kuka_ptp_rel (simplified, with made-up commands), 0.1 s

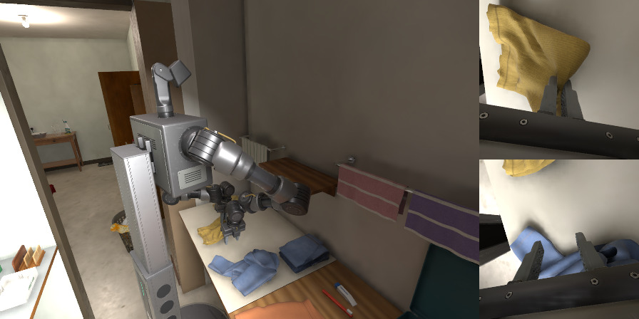R joints 51 33 -116 123 -37 -52 77, 240 -123 116, 7 30 -95, 97 -23 0, 50. L joints 4 1 -39 92 29 -106 86, 342 91 73, -18 4 -98, 95 -24 -18, 8. Torso joints 931. Base. Camera -330 -919 874, 60 73 -33, 76 -64 -5

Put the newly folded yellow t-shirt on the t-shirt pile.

L: PTP_REL {A1 -0.21, A2 1.12, A3 -1.15, A4 2.76, A5 0.10, A6 0.11, A7 1.20}
L: GRIP(6.7)
